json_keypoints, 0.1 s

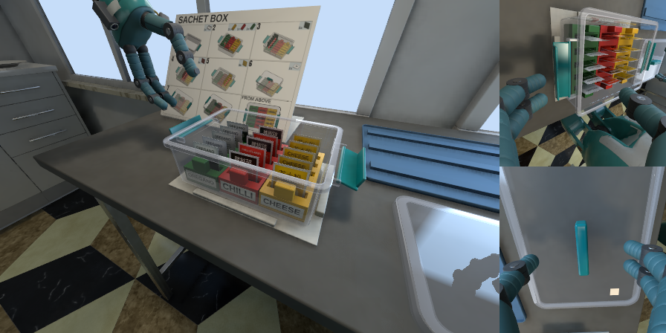R 336 -243 60, 0 0 -100, -98 21 0, 92, tips 0 -57 146, 12 51 147, -12 53 147. L 484 233 142, -12 -60 -79, -16 -77 61, 78, tips 0 48 146, 12 -47 147, -12 -47 147. Base. Head 15 35. Camera 193 23 209, 79 21 -58, 26 -97 0
{"right": {"points": [335.9, -243.2, 179.8, 390.6, -255.0, 59.8, 281.0, -231.7, 59.8], "thumb": [0.0, -57.0, 146.0], "index": [11.5, 51.2, 146.9], "middle": [-11.5, 53.1, 147.2]}, "left": {"points": [499.0, 305.0, 236.7, 476.2, 194.9, 172.1, 492.1, 270.7, 111.8], "thumb": [0.0, 48.4, 145.6], "index": [11.5, -46.9, 146.8], "middle": [-11.5, -46.7, 146.8]}, "base": [0.0, 0.0, 0.000], "head": [0.264, 0.618]}

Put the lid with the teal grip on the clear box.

{"right": {"points": [335.9, -243.2, 167.8, 382.9, -253.4, 47.8, 288.7, -233.3, 47.8], "thumb": [0.0, -50.0, 146.0], "index": [11.5, 40.2, 146.9], "middle": [-11.5, 43.0, 147.1]}, "left": {"points": [499.0, 304.9, 236.8, 476.0, 194.8, 172.3, 492.0, 270.7, 111.9], "thumb": [0.0, 48.5, 145.5], "index": [11.5, -47.2, 146.8], "middle": [-11.5, -46.8, 146.8]}, "base": [0.2, -0.1, 0.000], "head": [0.265, 0.615]}
